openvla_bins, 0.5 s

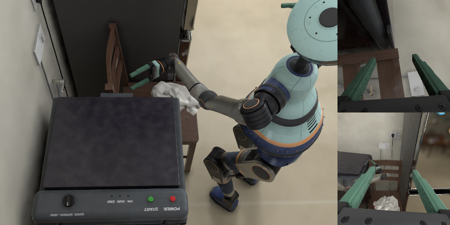R 474 -476 1506, -100 2 7, 2 -83 56, 80. L -162 -141 1635, -79 48 -39, 5 -57 -82, 80. Camera 2263, 7 -52 -85

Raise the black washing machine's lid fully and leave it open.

128 128 128 128 128 128 255 132 134 119 149 126 106 254
